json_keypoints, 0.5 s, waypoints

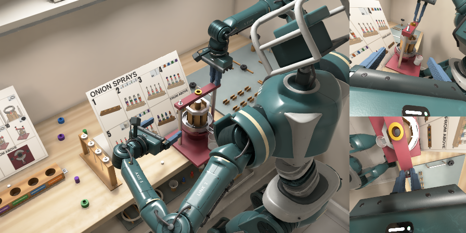R 368 4 242, 3 0 -100, 100 0 3, 14. L 327 282 203, 25 -95 -21, -97 -25 0, 109. Base. Camera -398 806 1057, 58 -46 -67, -64 -77 -3
{"right": {"points": [364.1, 3.7, 362.2, 350.8, 3.7, 241.7, 385.0, 3.9, 242.8]}, "left": {"points": [297.7, 395.9, 227.7, 264.9, 266.1, 203.0, 389.3, 298.3, 203.0]}, "base": [0.0, 0.0, 0.000]}

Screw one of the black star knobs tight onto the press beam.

{"right": {"points": [364.2, 3.7, 362.3, 345.8, 3.7, 241.7, 390.1, 3.9, 243.1]}, "left": {"points": [297.6, 396.1, 227.7, 264.9, 266.3, 203.0, 389.3, 298.6, 203.0]}, "base": [0.0, -0.1, 0.000]}
